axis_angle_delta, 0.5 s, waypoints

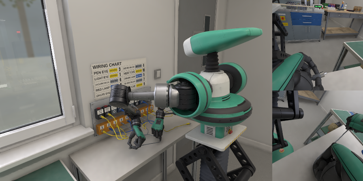R 342 23 16, -2 0 -100, -43 90 1, 0, tips 21 44 80, 17 49 125, 6 44 74, -10 40 66, -22 38 60. L 308 301 85, -5 65 -76, 100 8 0, 2, tips 18 -34 106, 18 -57 108, 7 -45 63, -10 -43 57, -22 -42 51. Base. Camera -371 810 666, 74 -61 -27, -65 -76 -5

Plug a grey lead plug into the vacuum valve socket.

right position: 0.0 0.0 -0.1; rotation: -0.98 -0.11 0.17 0.1; thumb: 0.1 0.0 0.0; index: 0.0 -0.2 -0.1; middle: 0.0 0.0 0.0; ring: 0.0 0.0 0.0; little: 0.0 0.0 0.0
left position: 0.0 -0.1 1.4; rotation: 0.98 0.16 0.15 2.0; gripper: 0.0; thumb: 0.2 -0.6 -0.3; index: 0.2 0.7 -0.4; middle: 0.0 0.0 0.0; ring: 0.0 0.0 -0.1; little: 0.0 0.0 0.1
base: 0.0 0.0 0.0
